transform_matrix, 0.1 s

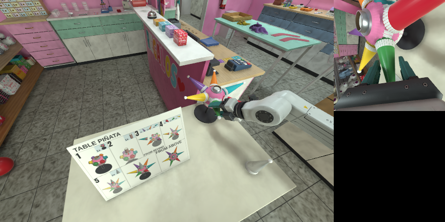R 761 -176 967, 69 15 -70, -55 -51 -66, 52. Base. Head -20 52. Camera 513 169 1400, 58 -21 -79, -34 -94 0
matrix: 0.459 -0.554 0.695 0.761 -0.847 -0.509 0.154 -0.176 0.268 -0.659 -0.702 0.967; gripper: 0.052
base: 0.000 0.000 0.000
head: -0.348 0.906

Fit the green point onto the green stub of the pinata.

matrix: 0.459 -0.553 0.695 0.758 -0.847 -0.508 0.154 -0.175 0.268 -0.660 -0.702 0.969
head: -0.347 0.904
